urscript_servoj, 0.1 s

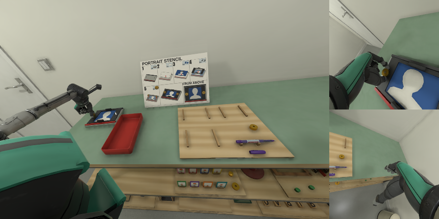R joints 94 52 -49 112 -113 102 -132, 532 -199 242, 0 0 -100, 100 0 0, 96, tips 15 -12 123, 21 106 124, 4 106 125, -13 107 122, -28 104 102. L joints 103 113 -95 80 56 -70 69, 250 809 39, 0 0 -100, 8 -100 0, 4, tips 3 -33 124, 27 -60 126, 7 -45 69, -10 -42 62, -21 -40 56. Torso joints 171. Base. Head 41 26. Camera 167 60 409, 56 59 -58, 64 -76 -14
servoj([1.6491, 0.9052, -0.8605, 1.9569, -1.9806, 1.7723, -2.3009]) # right
rq_move(0) # right
set_thumb([0.015, -0.012, 0.123]) # right
set_index([0.021, 0.106, 0.124]) # right
set_middle([0.004, 0.106, 0.125]) # right
set_ring([-0.013, 0.107, 0.122]) # right
set_little([-0.028, 0.104, 0.102]) # right
servoj([1.8004, 1.9760, -1.6514, 1.4015, 0.9798, -1.2217, 1.2075]) # left
rq_move(243) # left
set_thumb([0.003, -0.033, 0.124]) # left
set_index([0.027, -0.060, 0.126]) # left
set_middle([0.007, -0.045, 0.069]) # left
set_ring([-0.010, -0.042, 0.062]) # left
set_little([-0.021, -0.040, 0.056]) # left
set_torso([0.171])
set_base([0.000, 0.000, 0.0000])
set_head([0.7151, 0.4604])

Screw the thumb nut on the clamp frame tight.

servoj([1.8005, 1.9756, -1.6527, 1.4001, 0.9807, -1.2199, 1.2065]) # left
rq_move(249) # left
set_thumb([-0.001, -0.033, 0.124]) # left
set_index([0.030, -0.059, 0.126]) # left
set_ring([-0.010, -0.042, 0.061]) # left
set_base([0.000, 0.000, -0.0003])
set_head([0.7131, 0.4596])
